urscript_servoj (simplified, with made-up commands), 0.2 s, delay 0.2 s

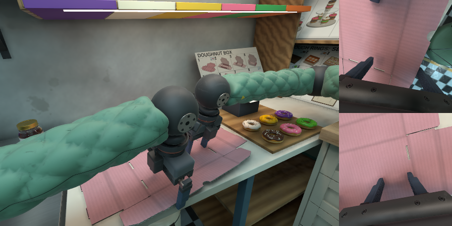R joints 78 39 -82 129 -114 95 -95, 616 -56 17, 27 1 -96, 3 -100 0, 60. L joints 75 45 -79 139 71 -99 2, 534 105 26, 21 1 -98, -98 -3 -21, 110. Torso joints 576. Base. Camera 245 259 354, 79 -47 -40, -53 -85 -4
right: servoj([1.3534, 0.6809, -1.4349, 2.2491, -1.9883, 1.6551, -1.6521])
right: rq_move(115)
left: servoj([1.3070, 0.7823, -1.3740, 2.4228, 1.2360, -1.7350, 0.0413])
left: rq_move(0)
set_torso([0.576])
set_base([0.000, 0.000, 0.0000])

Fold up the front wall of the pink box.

right: servoj([1.3381, 0.6811, -1.4477, 2.2450, -1.9967, 1.6450, -1.6568])
left: servoj([1.3150, 0.7804, -1.3662, 2.4200, 1.2466, -1.7389, 0.0409])
set_base([0.000, 0.000, 0.0001])
